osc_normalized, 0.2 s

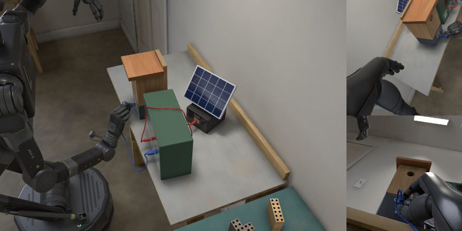R 427 -26 44, 80 59 11, -8 -7 99, 0, tips 16 37 124, 16 57 125, 7 45 63, -11 43 56, -22 42 51. L 329 294 330, -6 8 -99, -86 51 9, 96, tips 15 12 123, 21 -106 124, 4 -106 125, -13 -107 122, -28 -104 102. Base. Camera 326 -1099 1049, 20 68 -71, 96 -28 0

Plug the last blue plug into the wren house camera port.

[0.013, -0.001, 0.001, 0.000, 0.000, 0.000, 1.00, 0.000, 0.000, 0.000, 0.000, 0.000, 0.000, 0.000, 0.000, 0.000, 0.000, 0.000, 0.000, 0.000, 0.000, 0.000, 0.000, 0.000, 0.000, 0.000, 0.000, 0.000, -1.00, 0.000, 0.000, 0.000, 0.000, 0.000, 0.000, 0.000, 0.000, 0.000, 0.000, 0.000, 0.000, 0.000, 0.000, 0.000, 0.000, 0.000, 0.000]
